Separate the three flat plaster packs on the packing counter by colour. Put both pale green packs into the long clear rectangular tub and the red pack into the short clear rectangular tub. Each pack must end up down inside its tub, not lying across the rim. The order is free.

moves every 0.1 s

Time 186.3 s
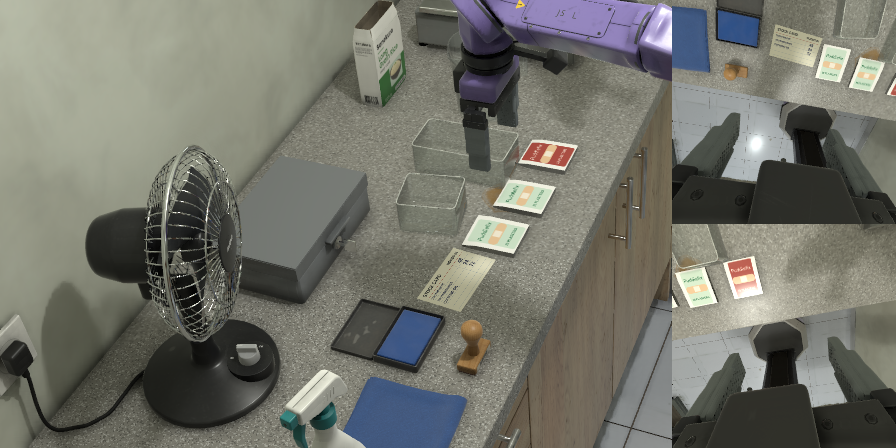C540 R576744655499600500546500589094e655691681 L520732562500600500546500589094e587681513

hold
L500503503
L500507509
L500515518
L499524527
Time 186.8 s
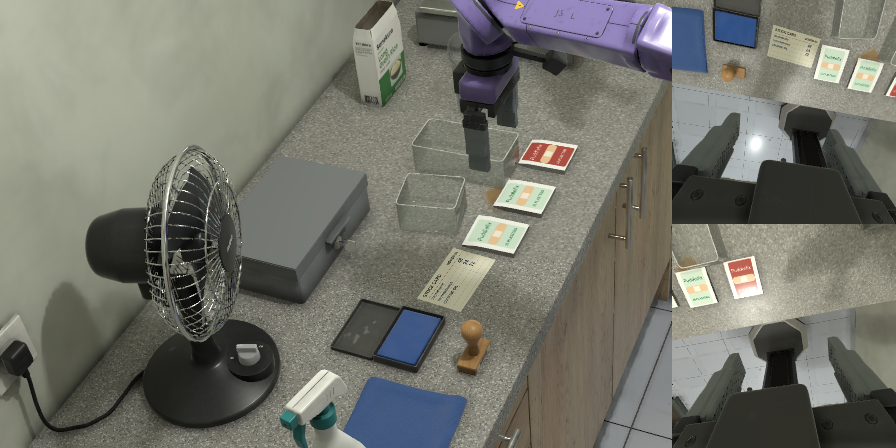C540 R576744655499600500546500589094e655691681 L520734564500600500546500589094e586681515

L498532535
L498540540
L498544542
L497546540
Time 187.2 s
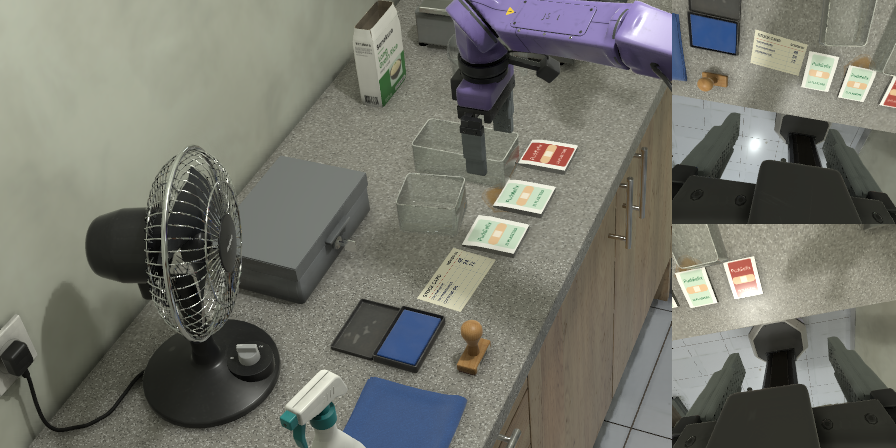C540 R576744655499600500546500589094e655691681 L519745576500600500546500589094e582683523

L497548537
L497550535e481516526
L498553533e481517525
L498555531e481519525
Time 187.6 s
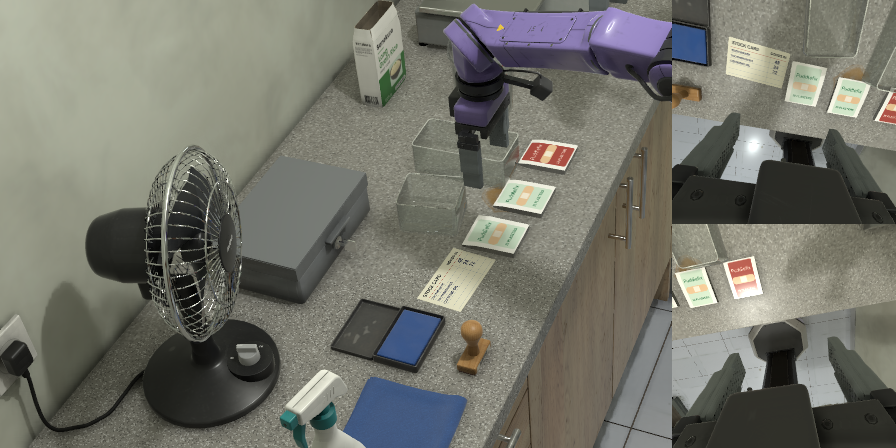C540 R576744655499600500546500589094e655691681 L518761587500600500546500589094e576687531

L499556528e482520525
L499557524
L500554519
L499549514
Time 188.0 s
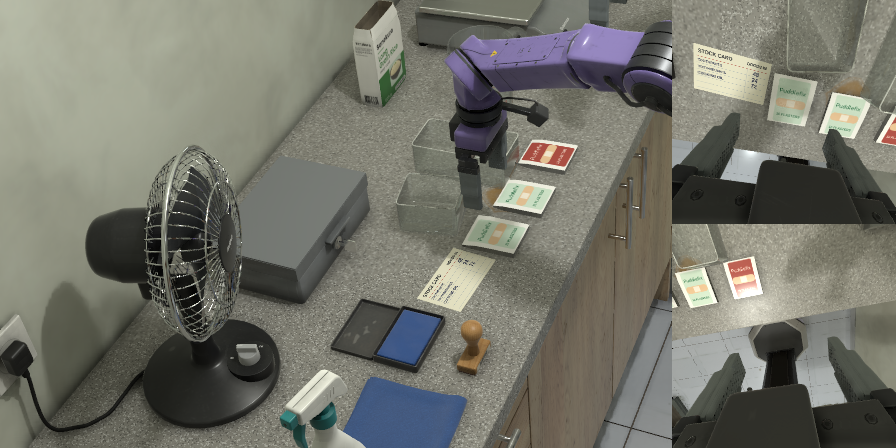C540 R575744655499600500546500589094e655691681 L518778595500600500546500589094e570693539

L498541510
L498533506
L499523504
hold
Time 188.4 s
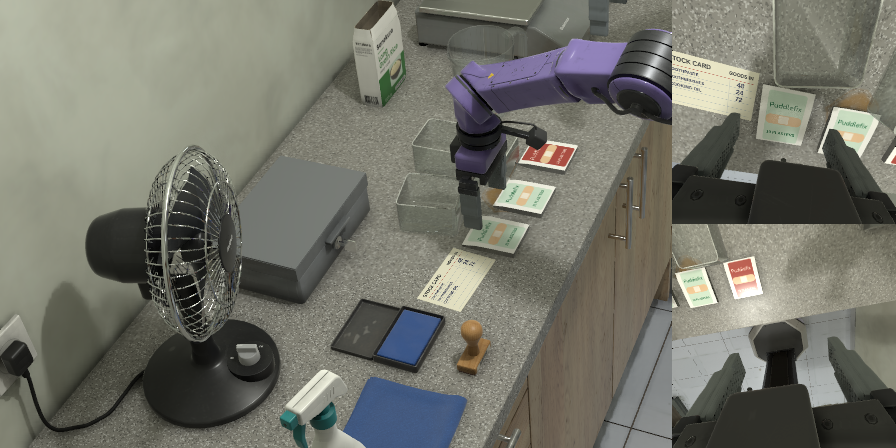C540 R575744655499600500546500589094e655691681 L517790598500600500546500589094e567698543

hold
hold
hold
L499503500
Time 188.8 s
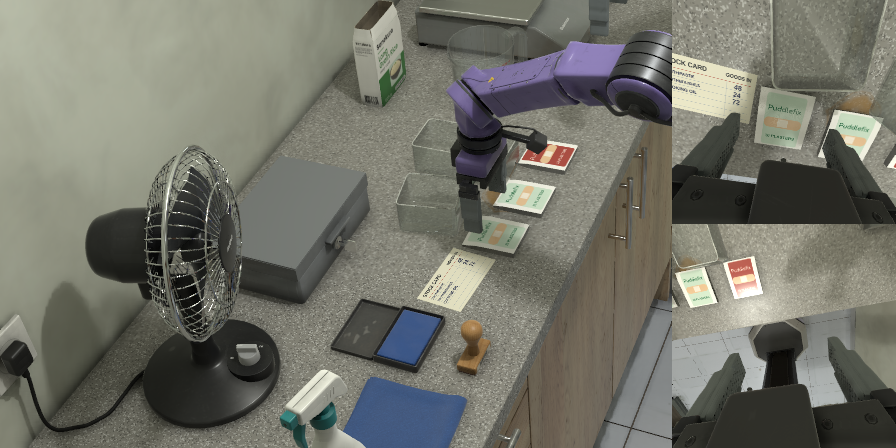C540 R576744655499600500546500589094e655691681 L517791598500600500546500589094e567699544

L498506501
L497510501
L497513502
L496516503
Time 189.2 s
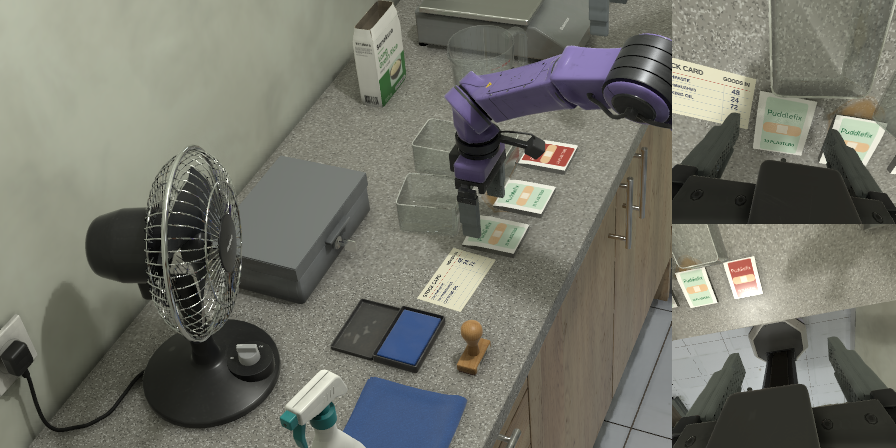C540 R576744655499600500546500589094e655691681 L516794598500600500546500589094e566700544

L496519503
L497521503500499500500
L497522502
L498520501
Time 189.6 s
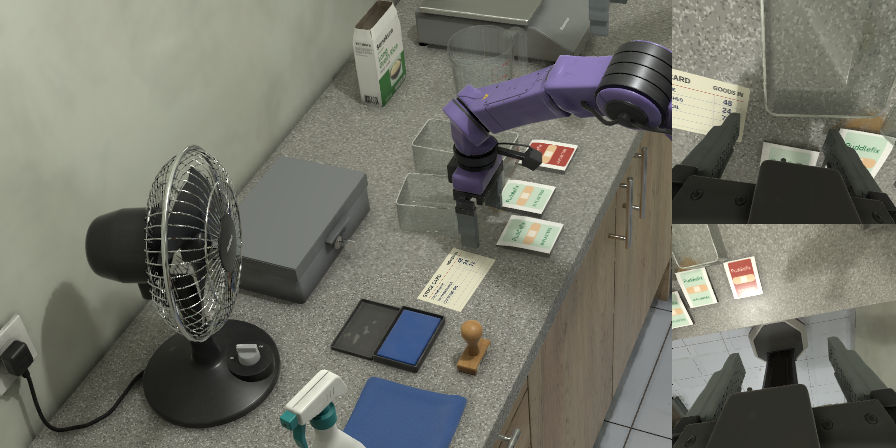C540 R575744655499600500546500589094e655691681 L515801599500600500545500589094e564704547

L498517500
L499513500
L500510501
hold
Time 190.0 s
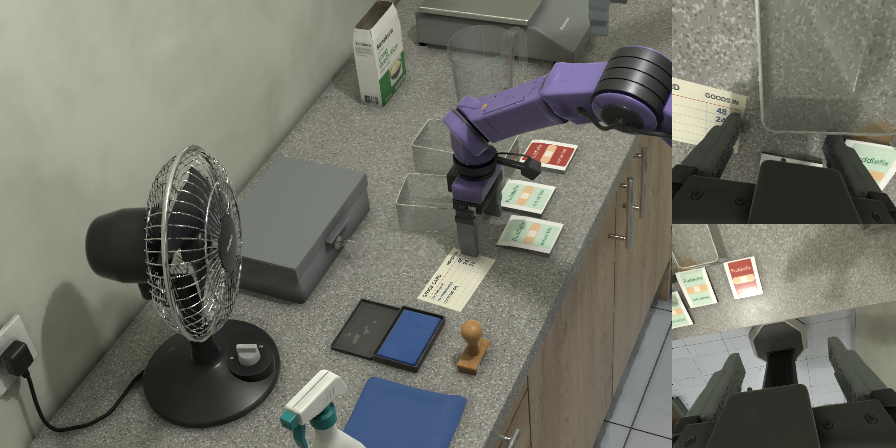C540 R575744655499600500546500589094e655691681 L515805599500600500545500589094e563706548

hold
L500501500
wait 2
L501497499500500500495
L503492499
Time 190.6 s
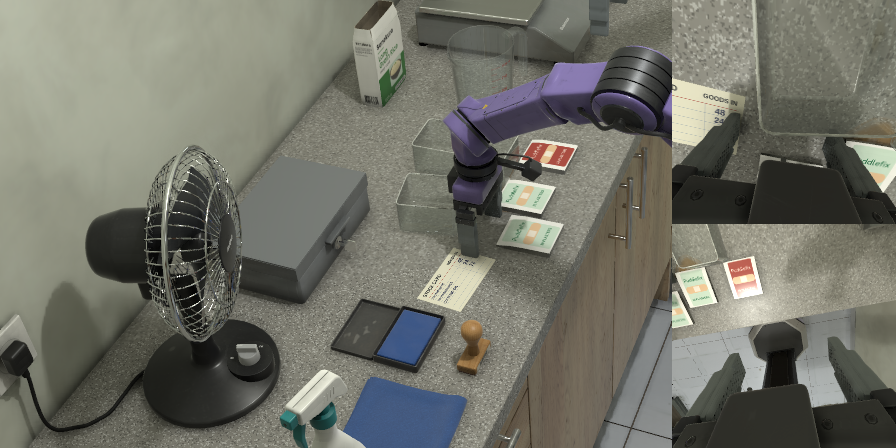C540 R576744655499600500546500589094e655691681 L515805599500600500545500589094e563706548

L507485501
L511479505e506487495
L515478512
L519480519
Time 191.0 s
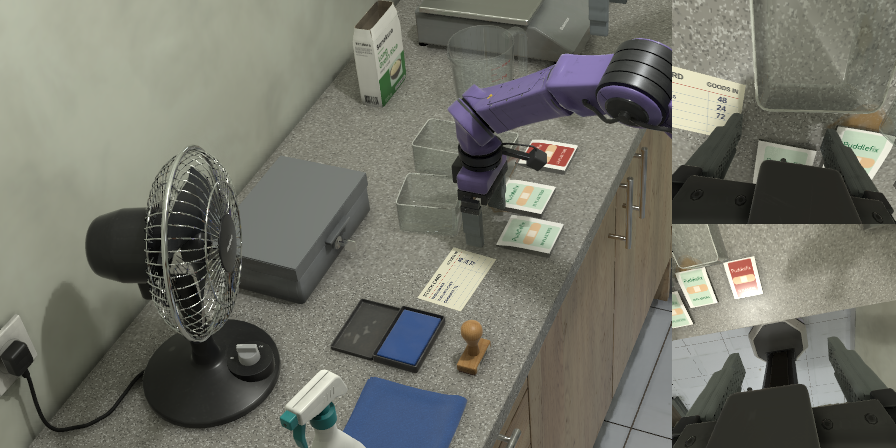C540 R576744655499600500546500589094e655691681 L518800600499600500545500589089e565703547

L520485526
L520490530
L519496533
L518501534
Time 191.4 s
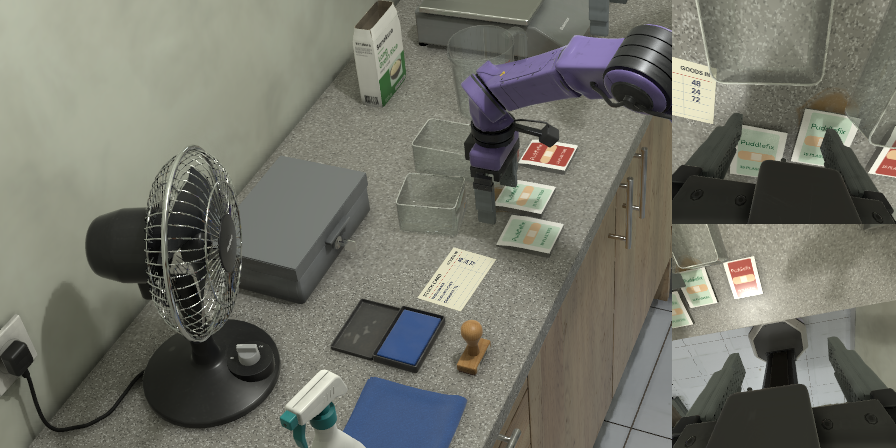C540 R576744655499600500546500589094e655691681 L524796609499600500545500589089e568701552

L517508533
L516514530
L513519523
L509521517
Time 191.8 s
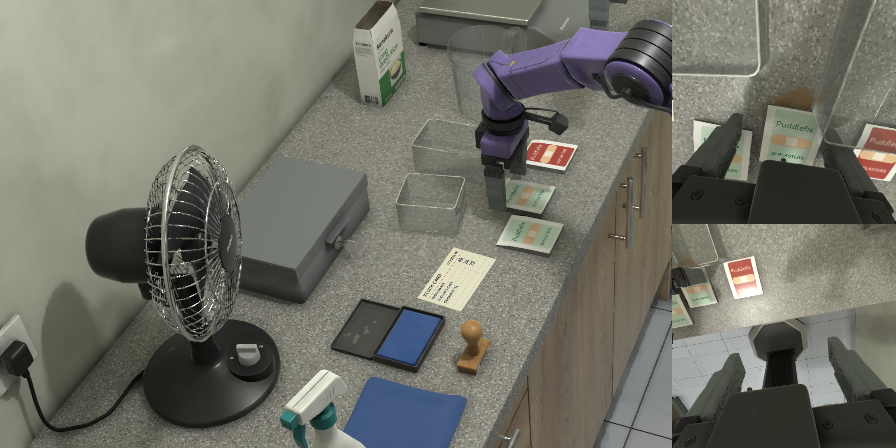C540 R576744655499600500546500589094e655691681 L529799619500600500545500589089e570704559

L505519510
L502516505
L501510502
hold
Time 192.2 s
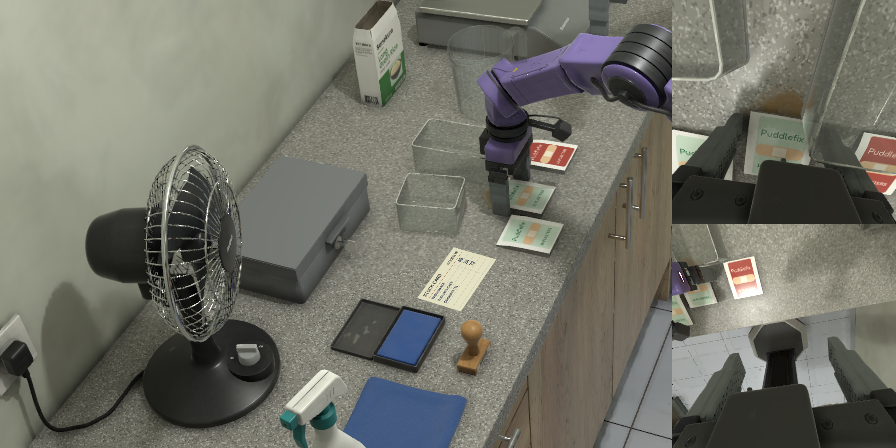C540 R575744655499600500546500589094e655691681 L530805621500600500545500589089e569708562

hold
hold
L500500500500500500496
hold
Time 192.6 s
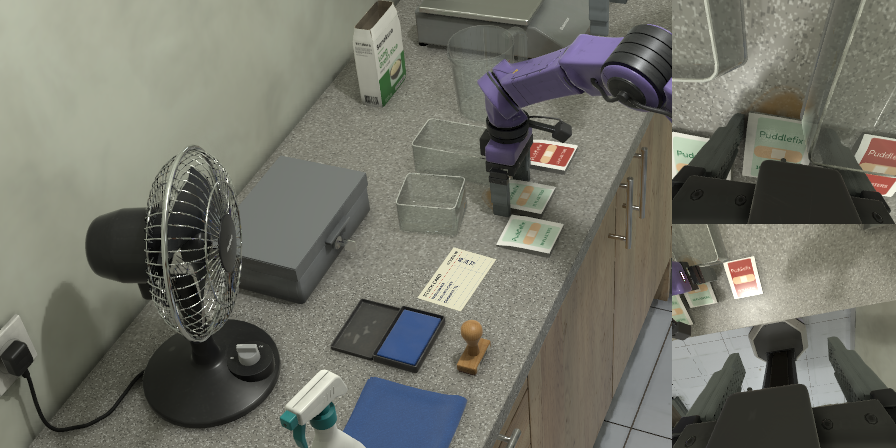C540 R576744655499600500546500589094e655691681 L530805621500600500545500589085e569708562

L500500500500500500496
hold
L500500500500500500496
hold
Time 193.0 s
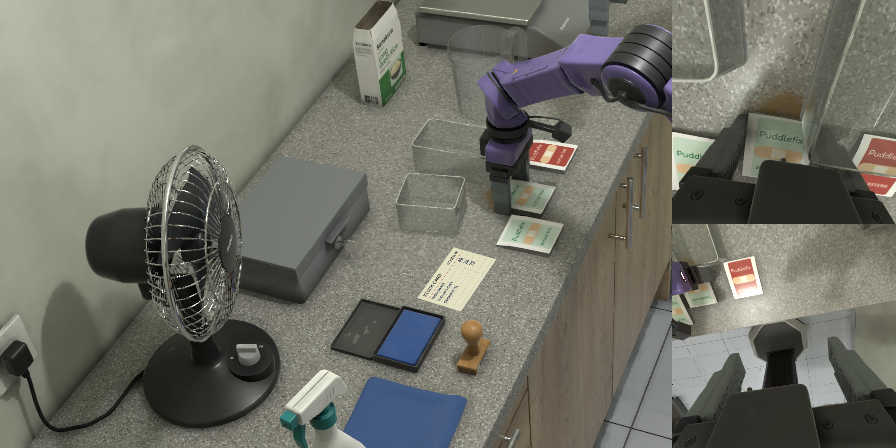C540 R576744655499600500546500589094e655691681 L530805621500600500545500589077e569708562

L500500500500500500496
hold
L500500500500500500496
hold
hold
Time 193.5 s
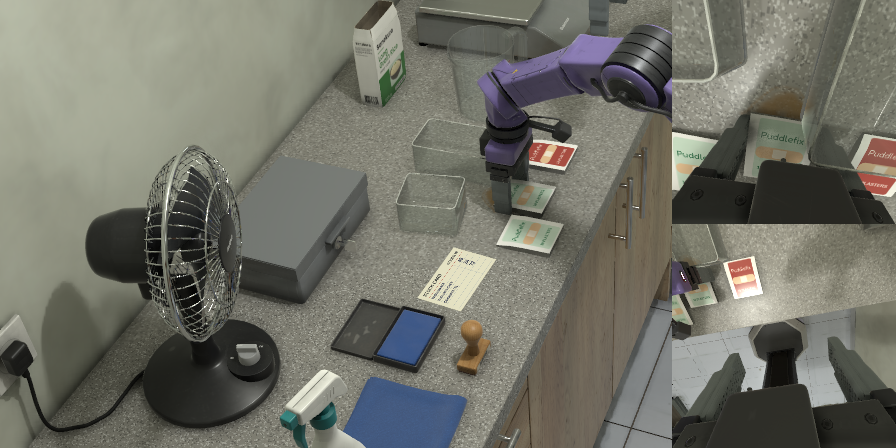C540 R576744655499600500546500589094e655691681 L530805621500600500545500589073e569708562

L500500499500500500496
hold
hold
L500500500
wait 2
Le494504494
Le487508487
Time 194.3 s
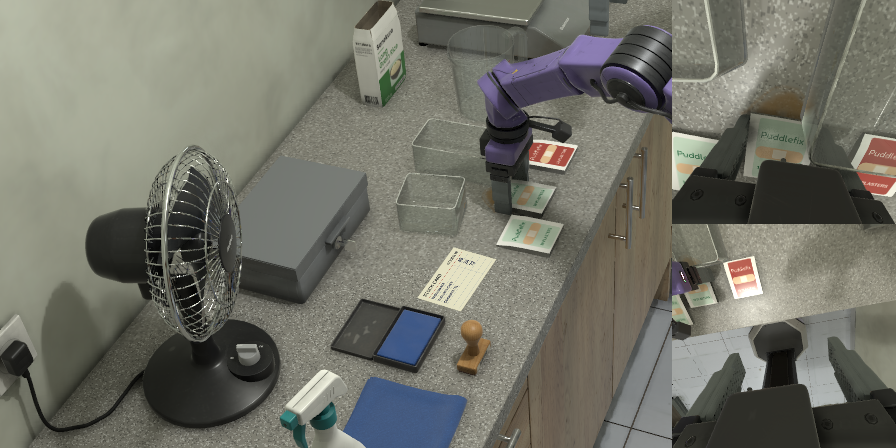C540 R576744655499600500546500589094e655691681 L530805621500600500545500589072e569708562

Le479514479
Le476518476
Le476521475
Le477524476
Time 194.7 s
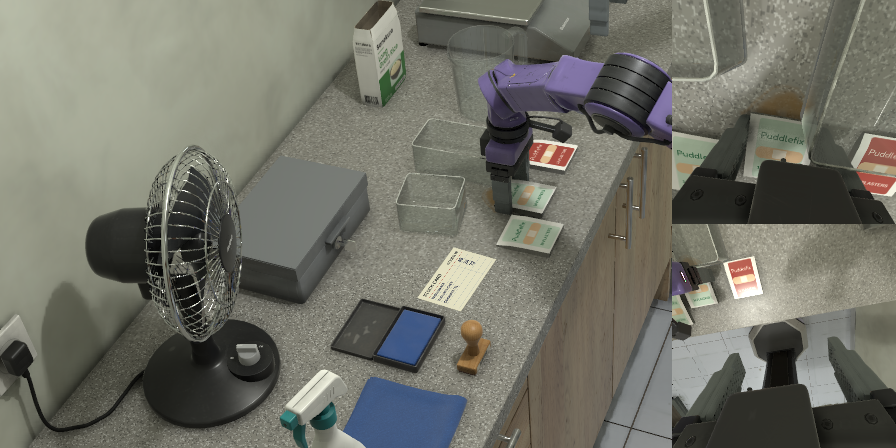C540 R576744655499600500546500589094e655691681 L530805621500600500545500589072e562713555

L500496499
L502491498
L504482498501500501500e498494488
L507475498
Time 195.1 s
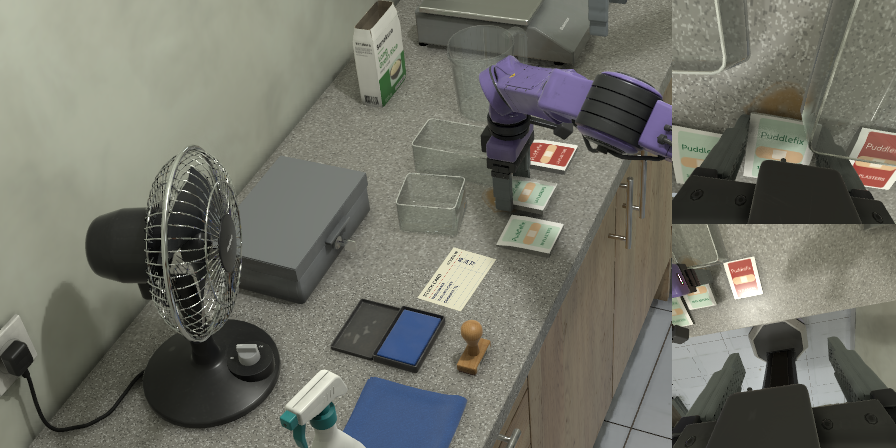C540 R575744655499600500546500589094e655691681 L531802621499600501545500589072e559715550

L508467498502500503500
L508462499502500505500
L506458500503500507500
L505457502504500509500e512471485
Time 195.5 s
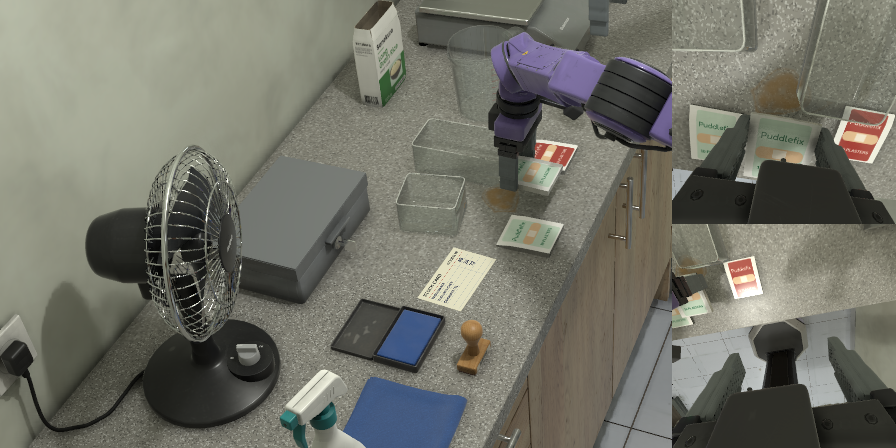C540 R575744655499600500546500589094e655691681 L533791621494600503545500589072e561708546

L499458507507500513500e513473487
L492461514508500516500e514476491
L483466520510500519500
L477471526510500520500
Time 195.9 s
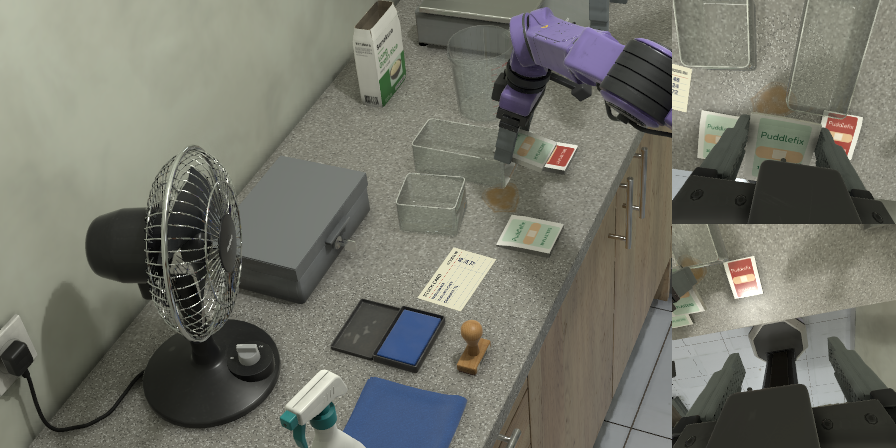C540 R576744655499600500546500589094e655691681 L531780624479597510545500589072e565700543

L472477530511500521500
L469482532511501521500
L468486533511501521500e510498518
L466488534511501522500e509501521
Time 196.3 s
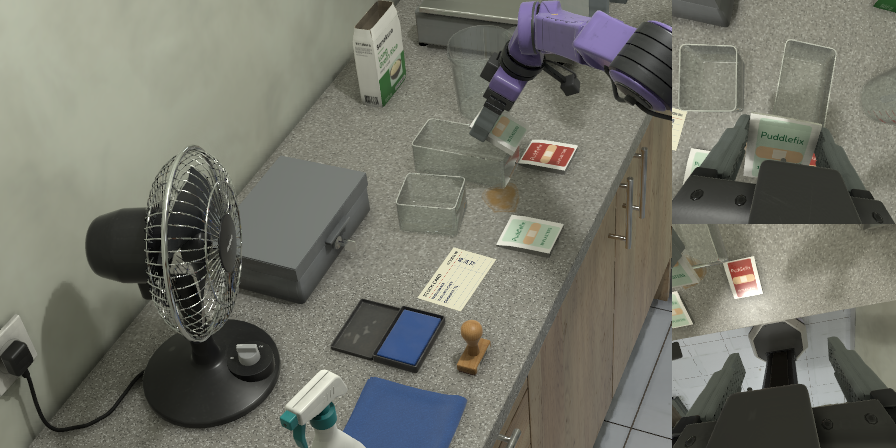C540 R576744655499600500546500589094e655691681 L520774635456587522545500589072e569698548

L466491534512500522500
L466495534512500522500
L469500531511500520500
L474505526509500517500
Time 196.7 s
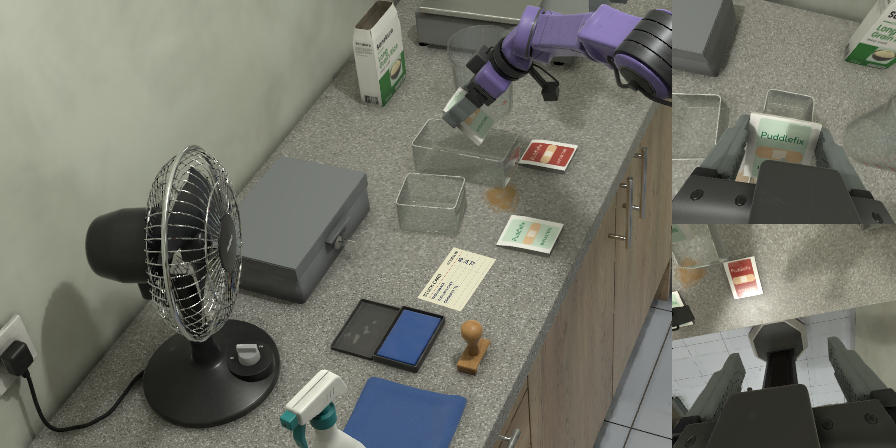C540 R576744655499600500546500589094e655691681 L510773645438572531545500589072e572699556

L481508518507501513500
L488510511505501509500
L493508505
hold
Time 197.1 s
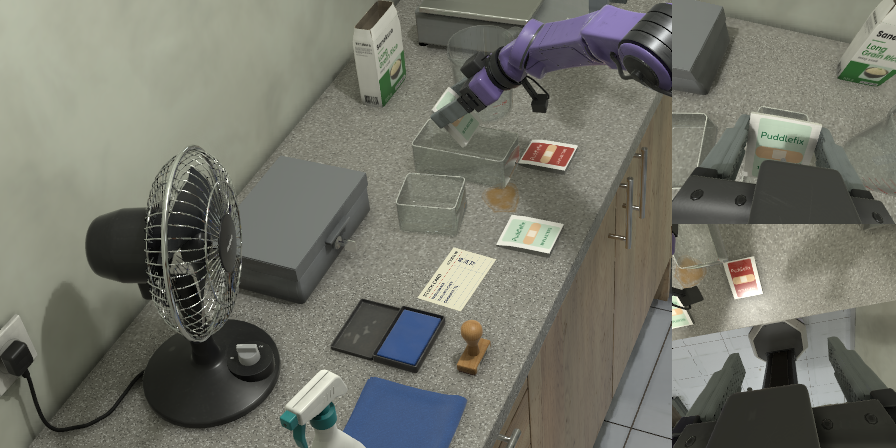C540 R575744655499600500546500589094e655691681 L506775648432564535545500589072e575701562

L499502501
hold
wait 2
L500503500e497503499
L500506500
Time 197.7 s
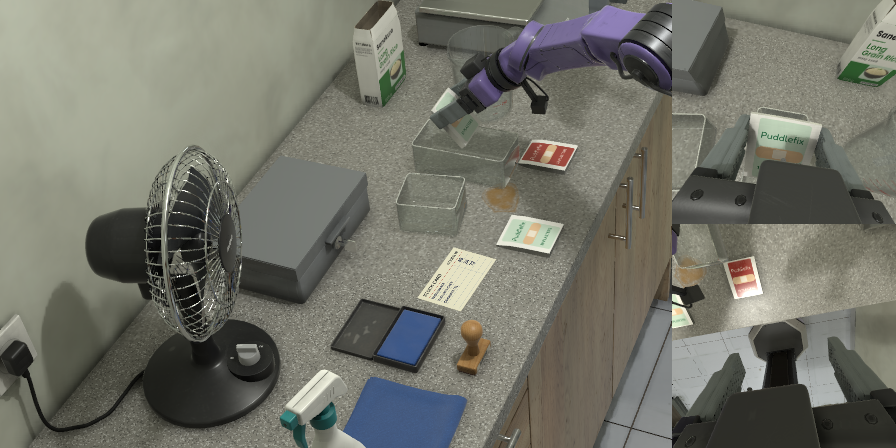C540 R576744655499600500546500589094e655691681 L506776649432564535545500589072e575701563

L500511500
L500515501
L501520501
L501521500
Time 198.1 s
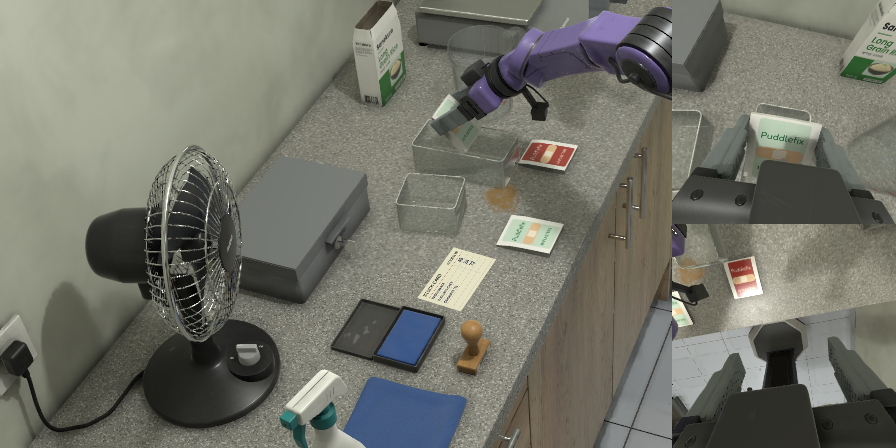C540 R576744655499600500546500589094e655691681 L505780649432564535545500589072e574703564

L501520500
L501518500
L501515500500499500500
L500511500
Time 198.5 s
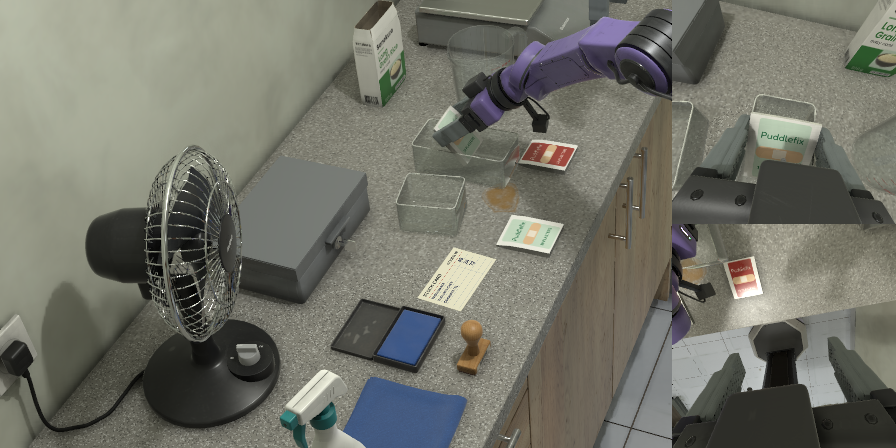C540 R576744655499600500546500589094e655691681 L506786649432564535545500589072e575706567

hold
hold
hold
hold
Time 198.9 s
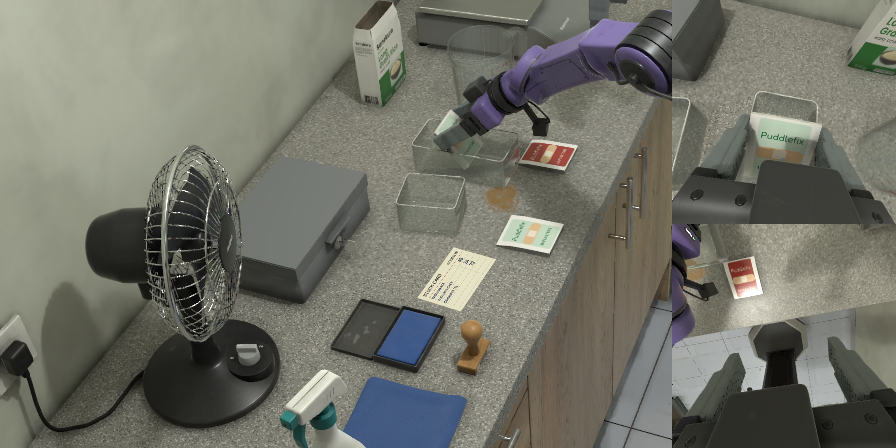C540 R576744655499600500546500589094e655691681 L506788649431564534545500589072e575706568

L500500500500500500518
hold
hold
hold
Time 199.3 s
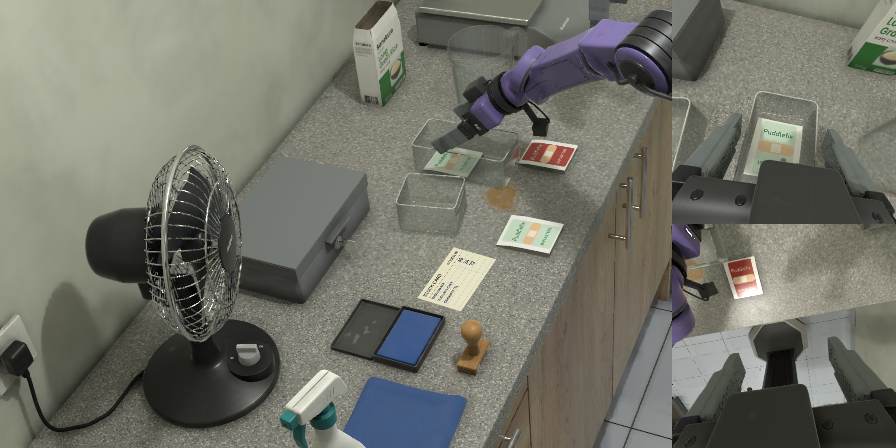C540 R576744655499600500546500589094e655691681 L506788649431564534545500589090e575706568

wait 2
L502496497499500498504
L505491493498500497500
L509485485497500493500
L513482478495500490500
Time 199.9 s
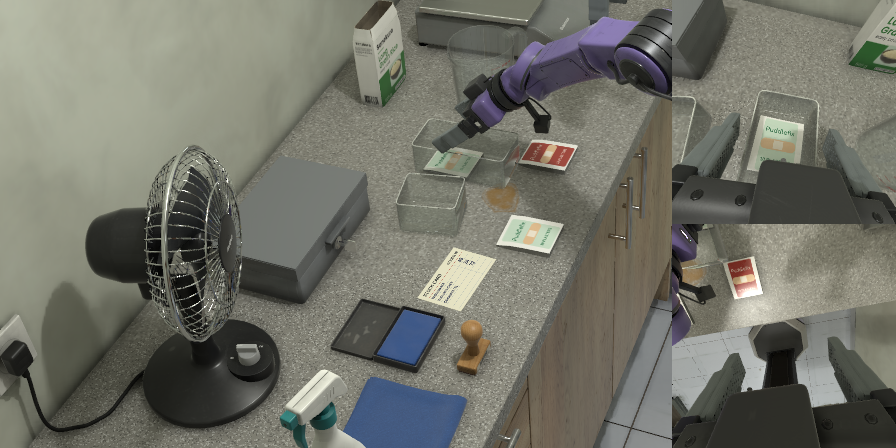C540 R575744656499600500546500589094e655691681 L507786647433566533545500589094e574704565

L516482469493500486500e486483461
L518485463491500483500e483486456
L520489457490500481500e482490454
L521492455490500479500
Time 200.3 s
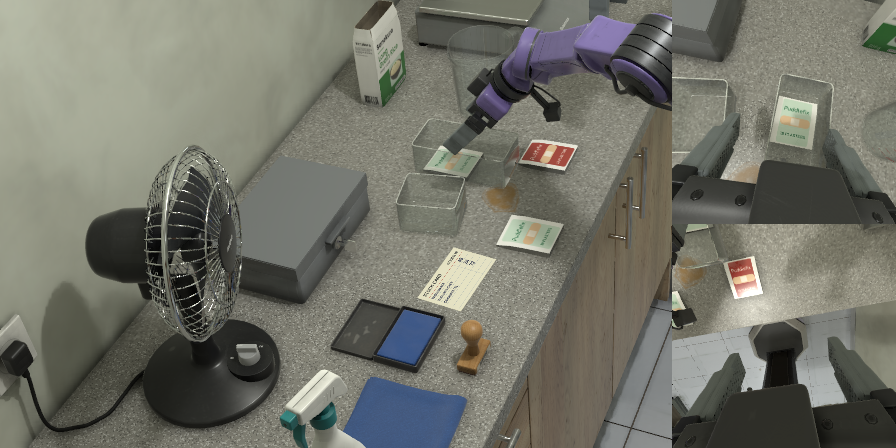C540 R576744655499600500546500589094e655691681 L512780637444579527544500590094e570699553

L520496453490500479500
L519498451489500479500
L518500451489500479500
L519502451489500478500
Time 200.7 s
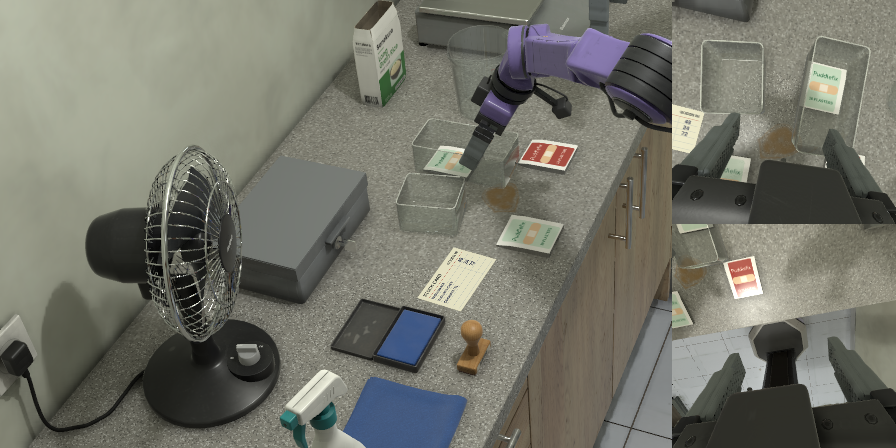C540 R576744655499600500546500589094e655691681 L518779622463591518544500590094e566698540

L518505450489500478500e488507468
L518507450489500478500
L517510451489500479500
L517515455490500480500
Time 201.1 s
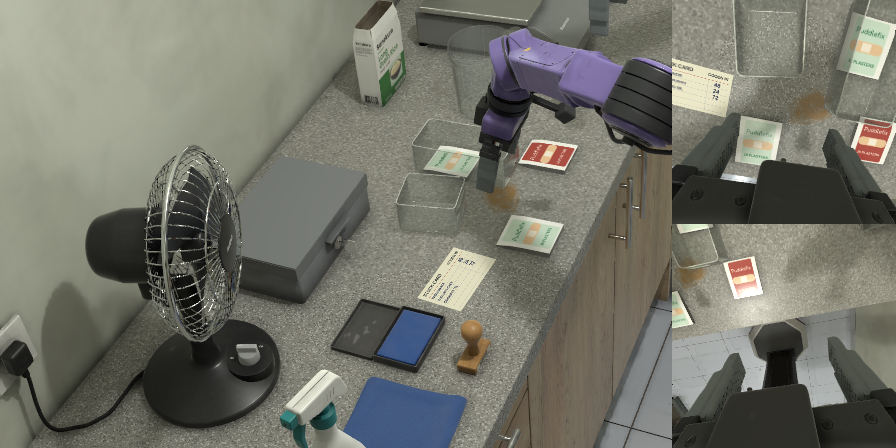C540 R575744655499600500546500589094e655691681 L524780607484598508544500590094e563700531

L514525464492500484500
L510534475494500489500
L505542486e488519501
L502545494498500497500
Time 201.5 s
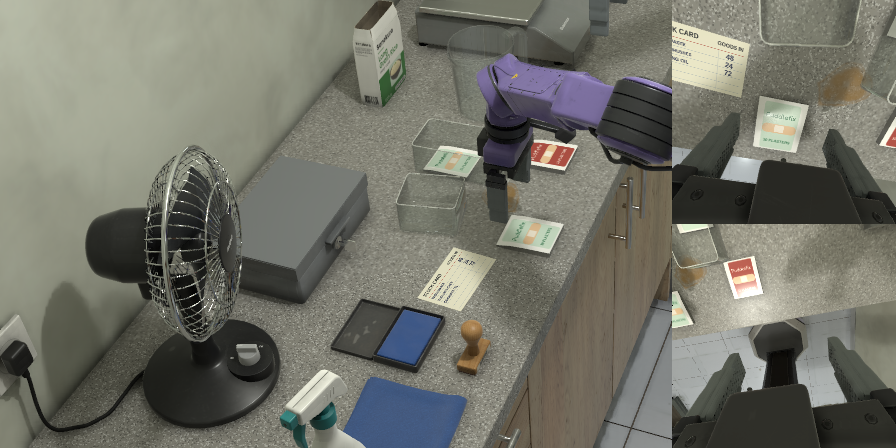C540 R576744655499600500546500589094e655691681 L527789598498600501544500590094e561703528

L501542498
L501537500
L501529500
L501522499
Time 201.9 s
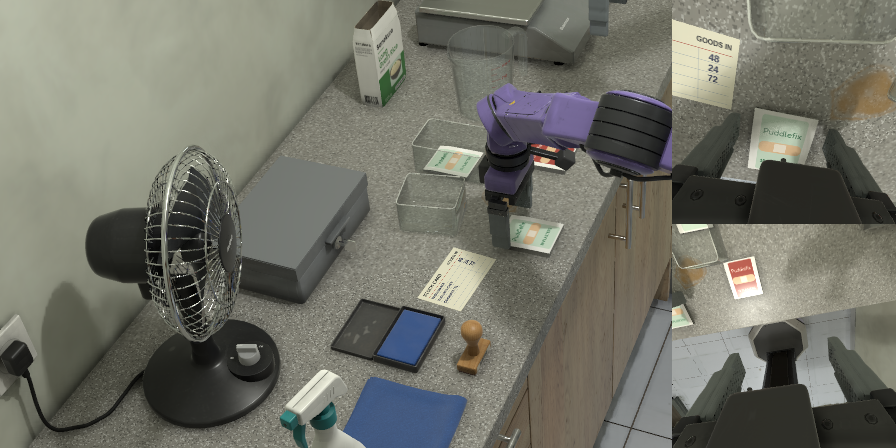C540 R575744655499600500546500589094e655691681 L528801597500600500544500590094e558709530

L501514499
hold
hold
hold
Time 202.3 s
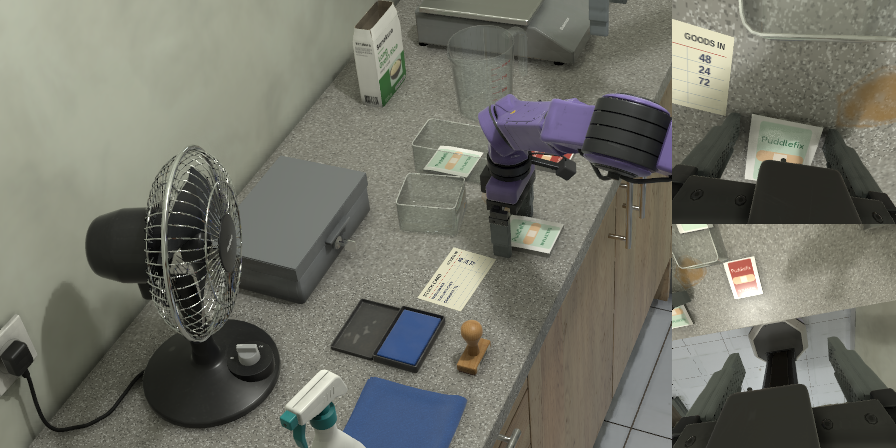C540 R575744655499600500546500589094e655691681 L528805597500600500544500590094e557710531

hold
L500500500500500500496
hold
L500500500500500500496
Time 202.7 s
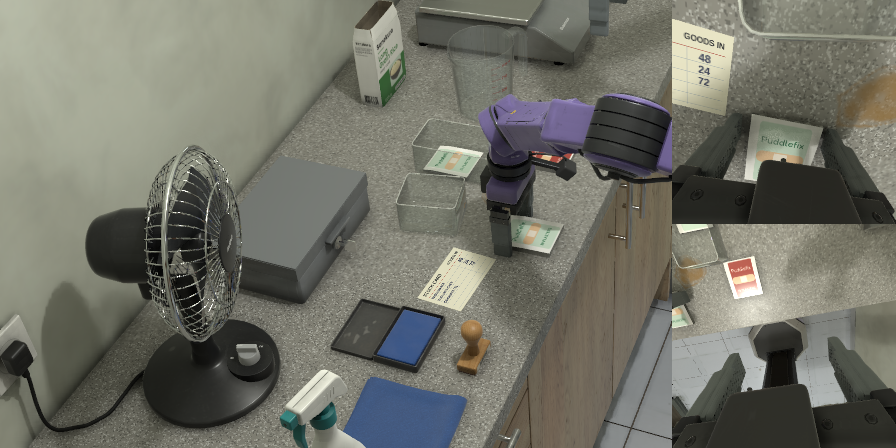C540 R576744655499600500546500589094e655691681 L528805597500600500544500590086e557710531

hold
L500499500500500500496
hold
L500499500500500500496
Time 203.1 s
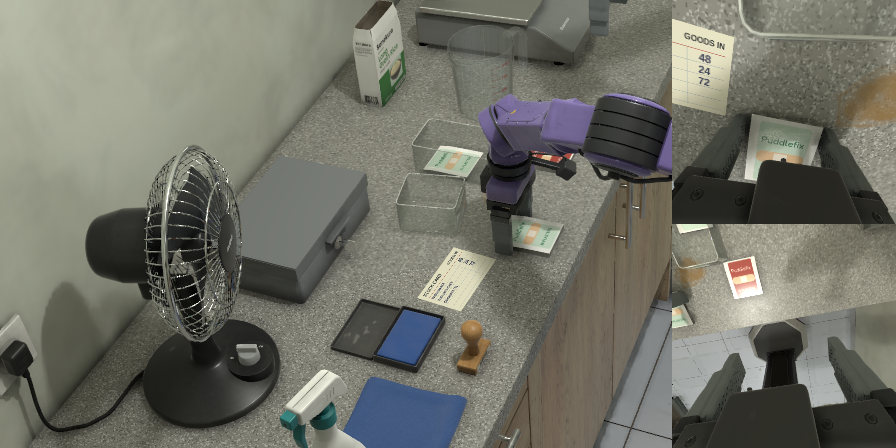C540 R576744655499600500546500589094e655691681 L528805597500600500544500590078e557710531

hold
L500500500500500500496
hold
L500500500500500500496
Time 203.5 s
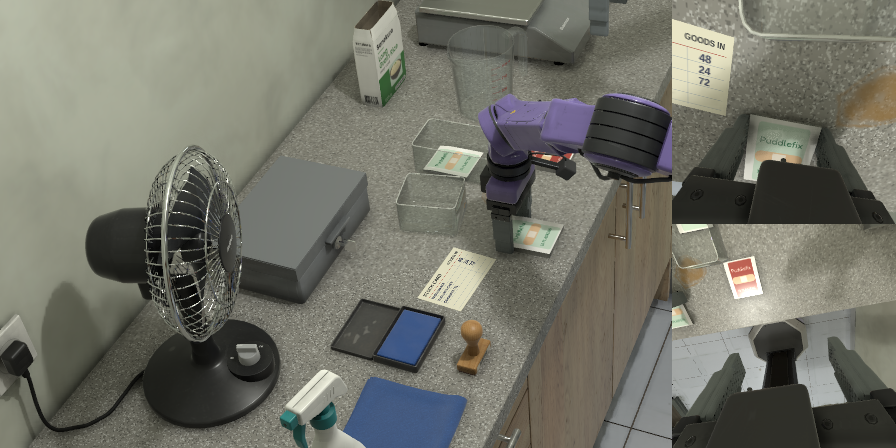C540 R576744655499600500546500589094e655691681 L528805597500600500544500590074e557710531

hold
hold
hold
L501494500500500500496
L501488500
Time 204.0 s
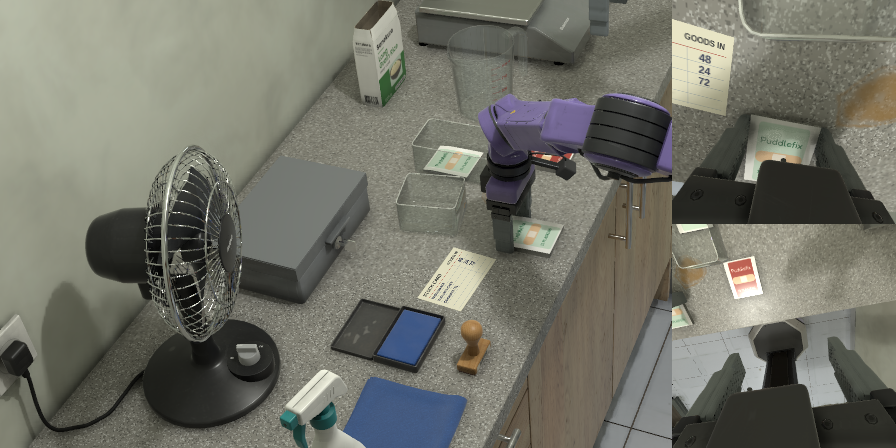C540 R575744655499600500546500589094e655691681 L528805597500600500544500590072e557710531

L501479502500500501500e504492494
L501471503501500502500
L501464506502500504500
L500459509503500506500
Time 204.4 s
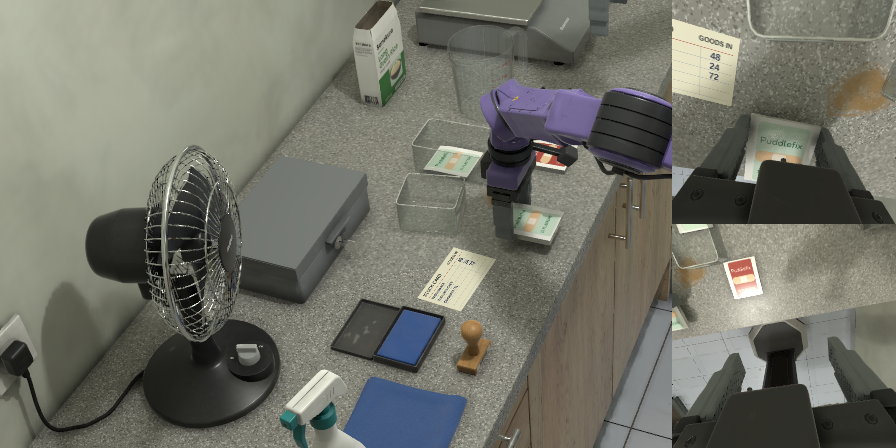C540 R575744655499600500546500589094e655691681 L528797598498600501544500590072e559706529

L500457514504500509500
L500457519505500511500e515478498
L498459525507500514500e515479501
L495463531509500517500e515481505
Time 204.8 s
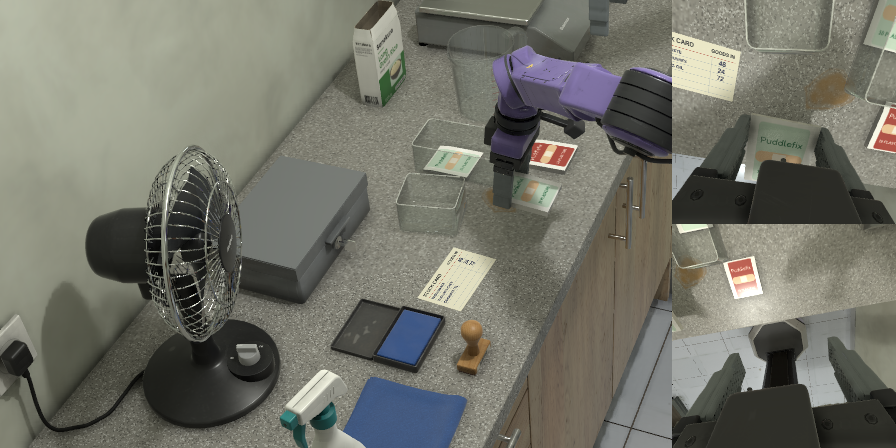C540 R576744655499600500546500589094e655691681 L528784603487599506544500590072e563700528

L493469536510500519500
L492474540510500520500
L490479543510500520500
L488484545511501520500
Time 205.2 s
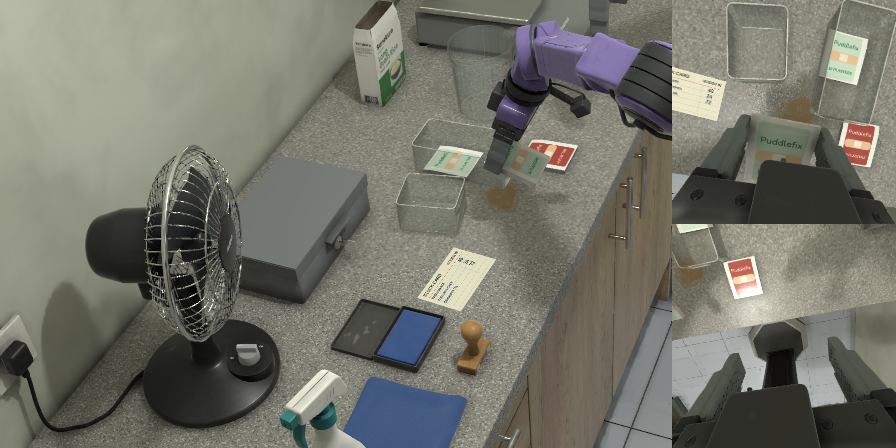C540 R576744655499600500546500589094e655691681 L525775615467593516544500590072e568694533

L487488546511501521500e515492531
L487491547511501521500
L488493547511501521500
L489494546511501520500
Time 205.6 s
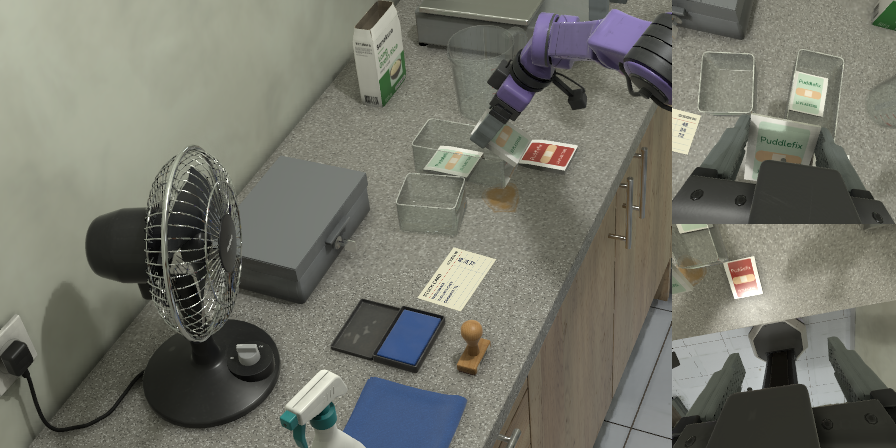C540 R575744655499600500546500589094e655691681 L521772629448581526544500590072e573692544

L490497542510501519500
L491501536509501516500e519502538
L493505526507500512500e514505530
L495508516505500508500
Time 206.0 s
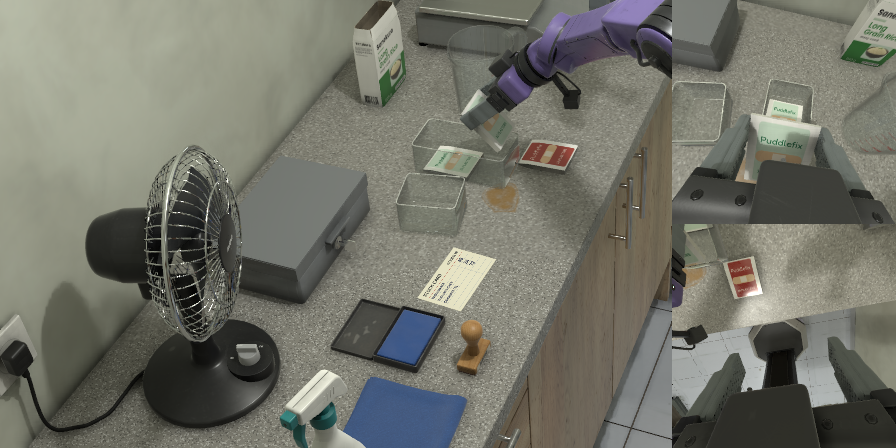C540 R576744656499600500546500589094e655691681 L518772641434568533545500589072e579692556

L497507508
hold
L499502501
L500501500500500501500
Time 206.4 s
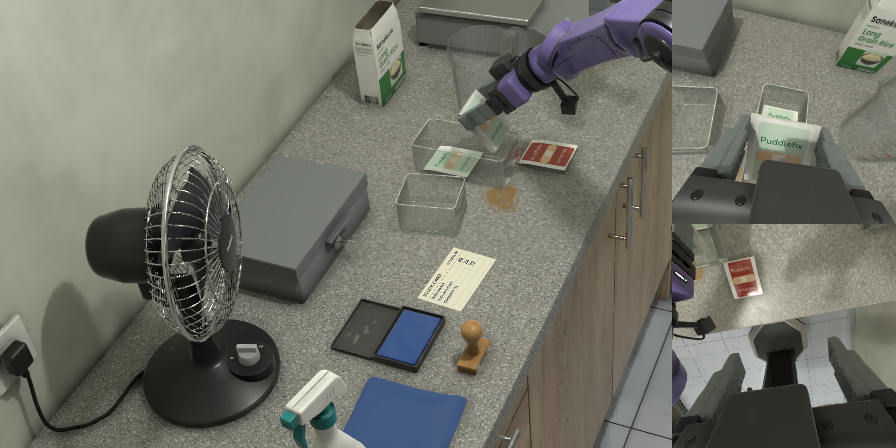C540 R576744655499600500546500589094e655691681 L517774643432564535545499589072e580693559

hold
hold
hold
L500503500
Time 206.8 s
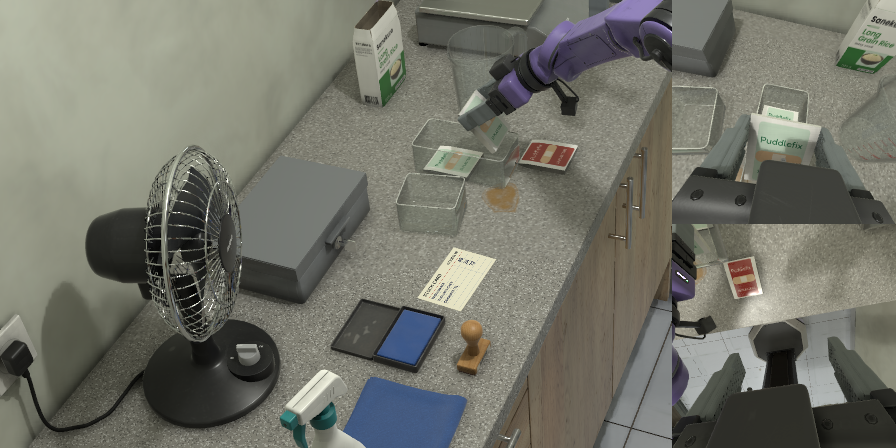C540 R576744655499600500546500589094e655691681 L517774643431564534545500589072e581693559

L500507500
L500512500
L501517500
L500521500
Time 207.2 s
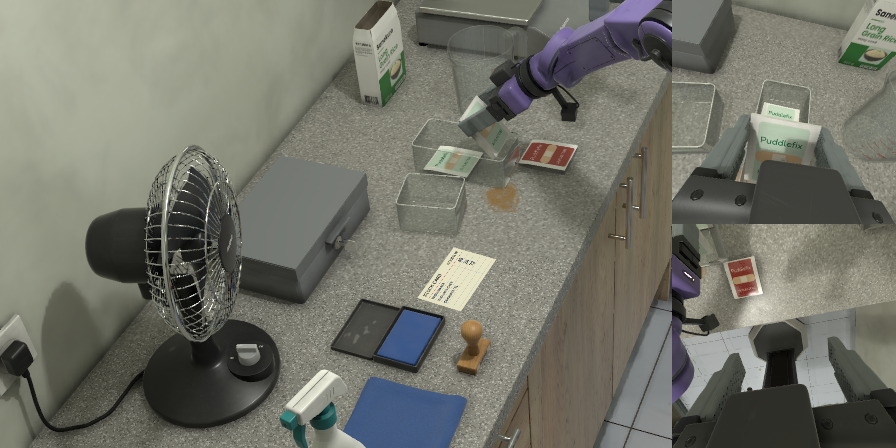C540 R576744655499600500546500589094e655691681 L517778643431564534545500589072e581694561

L500523500
L500522500
L500520499e495509506
L500515499
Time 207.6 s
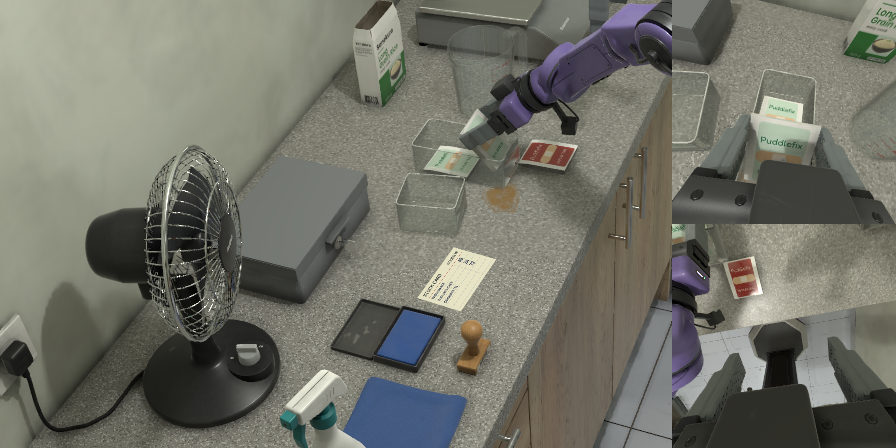C540 R576744655499600500546500589094e655691681 L517785643431564534545500589072e580697564

L500512500
hold
hold
L500501500
